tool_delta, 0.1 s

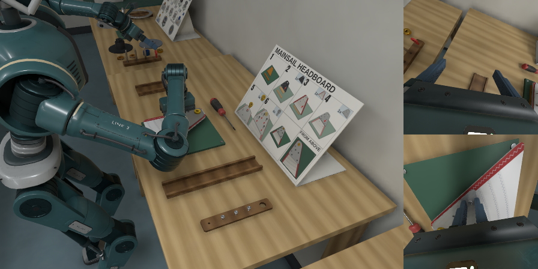R -84 650 841, -2 100 0, -91 -1 -41, 19. L -230 511 1259, 60 71 37, 52 0 -85, 110. Base. Camera 1541, 0 63 77, 100 0 0

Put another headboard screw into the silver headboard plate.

R501500495500500500505 L500500500 B500500500
